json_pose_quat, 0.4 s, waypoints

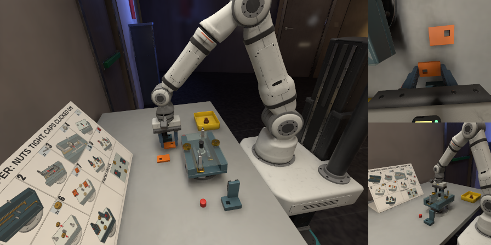R 487 -93 22, -1 1 -100, 100 0 -1, 49. Base. Camera 481 508 474, -9 -86 -51, -99 14 -6
{"arm": {"position": [0.487, -0.093, 0.022], "rotation": [0.006, -0.709, -0.706, 0.001], "gripper": 0.049}, "base": [0.000, 0.000, 0.000]}

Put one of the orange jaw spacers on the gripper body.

{"arm": {"position": [0.421, -0.049, 0.150], "rotation": [0.003, -0.708, -0.706, 0.000], "gripper": 0.040}}
